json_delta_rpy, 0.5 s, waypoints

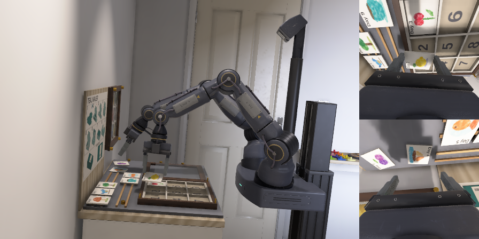R 729 -135 954, 50 1 -87, -1 100 0, 110. L 558 158 940, 4 18 -98, -99 15 -2, 76. Base. Camera 521 1636 1332, -3 -99 -11, -100 2 8

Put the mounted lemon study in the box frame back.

{"right": {"position": {"x": 0.0, "y": -0.3, "z": 0.0}, "rotation": {"roll": 0.0, "pitch": 0.1, "yaw": 0.0}}, "left": {"position": {"x": -9.1, "y": -11.7, "z": -28.5}, "rotation": {"roll": -0.9, "pitch": 1.2, "yaw": 9.1}, "grip": 0.65}, "base": {"forward": -0.1, "left": 0.0, "turn_left": 0.0}}
